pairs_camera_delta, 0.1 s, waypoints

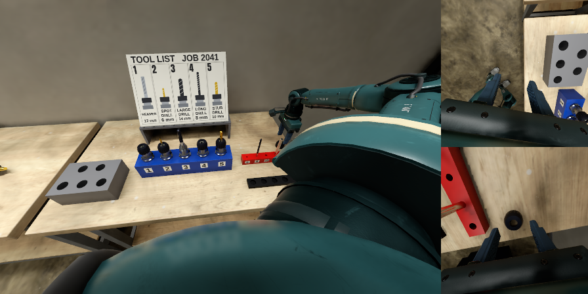R 306 -48 722, 0 70 71, -11 -71 70, 56. L -502 132 281, 0 70 72, 17 -71 69, 50. Base. Head -40 46. Camera 1345, 0 -70 -72

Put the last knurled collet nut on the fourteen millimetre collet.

R: position x=+0 y=+26 z=+26 rotation rx=+0.5 ry=+0.6 rz=+0.1 | L: position x=+0 y=+0 z=+1 rotation rx=+0.0 ry=-0.3 rz=-0.3 | base forward=+0 left=+0 turn_left=+0.0 | head pan=+0.8 tilt=+0.0
